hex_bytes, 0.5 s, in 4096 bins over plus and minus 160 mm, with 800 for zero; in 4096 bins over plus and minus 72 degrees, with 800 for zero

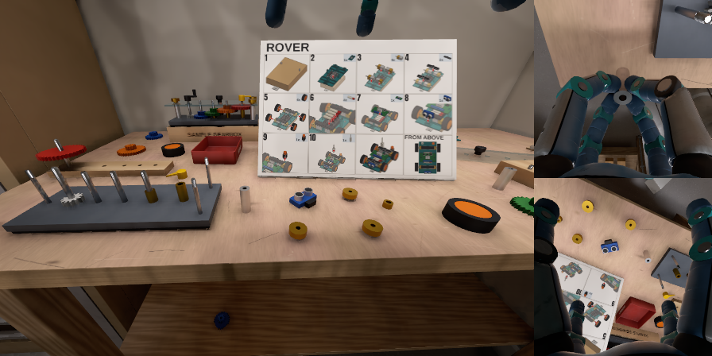R 76 -44 176, 0 100 0, -94 0 33, 126, tips 0 -73 123, 72 0 123, 0 72 123, -72 0 123. L -406 121 189, 0 100 0, 68 0 74, 10, tips 0 11 123, 12 0 123, 0 -12 123, -12 0 123. Base. Head 19 29. Camera 203, 0 48 88, 100 0 0

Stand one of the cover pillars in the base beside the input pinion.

80080080080080080000080080080080080080080080080080080080080993E5B8800800800FFF800800800800800800800800800800800800800800800800800
